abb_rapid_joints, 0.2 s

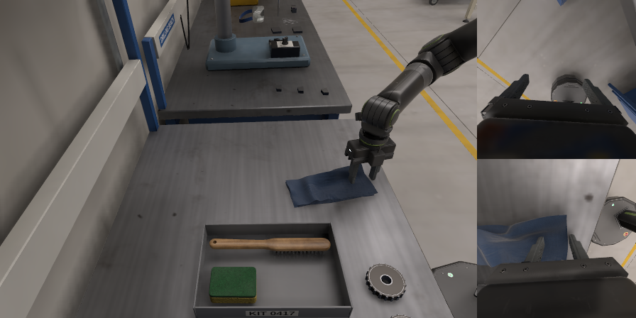R joints -10 44 94 44 -83 124, 337 -494 917, 0 0 -100, -83 55 0, 50. L joints 44 9 54 10 -97 5, 642 234 995, 0 0 -100, 0 -100 0, 110. Torso joints 924. Camera 1010 -242 1547, -50 -57 -65, -72 69 -5
T_ROB_R: MoveAbsJ [-9.7,44.5,93.9,44.1,-83.1,124.0], vmax, fine, tool0;
T_ROB_R: g_MoveTo 50.0;
T_ROB_L: MoveAbsJ [43.9,8.5,53.9,10.2,-96.7,5.3], vmax, fine, tool0;
T_ROB_L: g_MoveTo 110.0;
Set_torso [924.0];

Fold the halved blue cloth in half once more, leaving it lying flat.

T_ROB_R: MoveAbsJ [-9.6,43.7,92.8,43.3,-82.4,123.3], vmax, fine, tool0;
T_ROB_L: MoveAbsJ [43.9,8.5,53.8,10.1,-96.7,5.4], vmax, fine, tool0;
